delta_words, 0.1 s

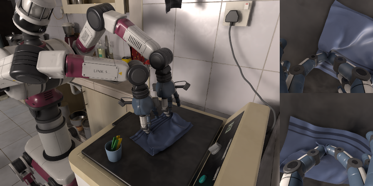R 19 435 549, 16 99 0, 22 -3 97, 0, tips 0 -11 146, 23 78 145, 0 6 147, -23 77 146. L 111 419 632, 16 98 -7, -41 0 -91, 0, tips 0 11 145, 23 -77 145, 0 -5 146, -23 -78 145. Camera 459, -1 46 89, 100 3 0

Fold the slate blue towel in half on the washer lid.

R left 5 away 4 cw 3 open 1t500517492i500500500m500474485r500500500 L left 3 down 3 away 3 tipaway 1 ccw 1 tipleft 1t500468480i500500500m500542465r500500500
